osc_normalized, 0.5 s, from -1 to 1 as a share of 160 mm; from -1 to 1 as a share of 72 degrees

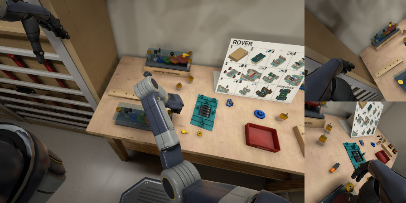R 474 8 102, 0 0 -100, 47 -89 0, 36, tips 15 21 124, 24 72 125, 6 72 125, -10 40 66, -21 39 60. L 407 375 433, 0 0 -100, -100 0 0, 96, tips 15 12 123, 21 -106 124, 4 -106 125, -13 -107 122, -28 -104 102. Base. Head 12 55. Camera 104 18 685, 56 12 -82, 21 -98 0

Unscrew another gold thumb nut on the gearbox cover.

[0.002, 0.002, -0.050, -0.004, 0.000, -0.098, 0.24, 0.000, 0.000, 0.000, 0.000, 0.000, 0.000, 0.000, 0.000, 0.000, 0.000, 0.000, 0.000, 0.000, 0.000, 0.000, 0.000, 0.000, 0.000, 0.000, 0.000, 0.000, -1.00, 0.000, 0.000, 0.000, 0.000, 0.000, 0.000, 0.000, 0.000, 0.000, 0.000, 0.000, 0.000, 0.000, 0.000, 0.000, 0.000, 0.000, 0.000, 0.000, 0.000]
